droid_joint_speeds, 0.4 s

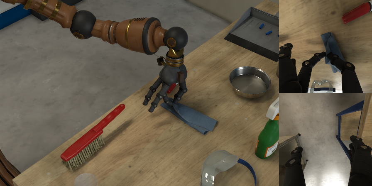R joints 53 0 61 0 -114 -90, 699 -237 1004, 0 0 -100, 0 100 0, 126, tips 0 -75 145, 23 74 147, 0 74 147, -23 74 147. L joints 41 33 56 -142 97 54, 642 508 929, 14 -19 -97, 36 93 -13, 0, tips 0 13 146, 23 -90 138, 0 -5 148, -23 -91 138. Torso joints 807. Camera 1366 -373 2056, -51 51 -69, 72 70 -1

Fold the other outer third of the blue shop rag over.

[0.00, 0.00, 0.00, 0.00, 0.00, 0.00, 0.00, 0.000, 0.000, 0.000, 0.000, 0.000, 0.000, 0.000, 0.000, 0.000, 0.000, 0.000, 0.000, -0.06, 0.08, 0.00, 0.05, -0.02, -0.64, 1.00, 0.000, 0.000, 0.000, 0.000, 0.000, 0.000, 0.000, 0.000, 0.000, 0.000, 0.000, 0.000, 0.000]
